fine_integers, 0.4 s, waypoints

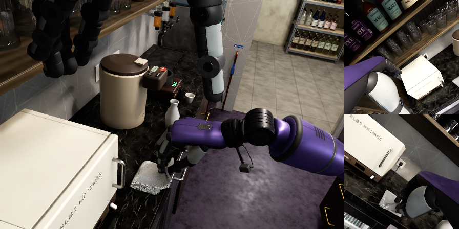R 576 -408 995, 34 0 -94, 94 -1 34, 0, tips 25 68 218, 42 94 220, 11 94 220, -17 71 105, -37 70 95. L 561 -38 1508, 0 0 -100, -100 0 0, 168, tips 26 18 216, 37 -182 218, 7 -183 219, -22 -184 213, -49 -181 180. Camera 442 299 1671, 17 -82 -54, -95 -28 12
57619,-40798,99452,20402,20222,3599,15,2514,6781,21843,4177,9427,21962,1093,9405,22001,-1710,7082,10519,-3702,7045,9507,56095,-3845,150755,-22211,22207,18,16800,2622,1848,21620,3686,-18235,21832,696,-18293,21925,-2193,-18397,21275,-4910,-18076,18001

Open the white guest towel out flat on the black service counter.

59553,-36550,104328,23363,18030,2236,17,2884,9720,20818,3888,8112,21475,980,8039,21315,-1796,7338,9887,-3729,7194,8966,56061,-3790,150750,-22212,22208,7,16800,2622,1848,21620,3686,-18235,21832,695,-18293,21925,-2193,-18397,21275,-4910,-18076,18001
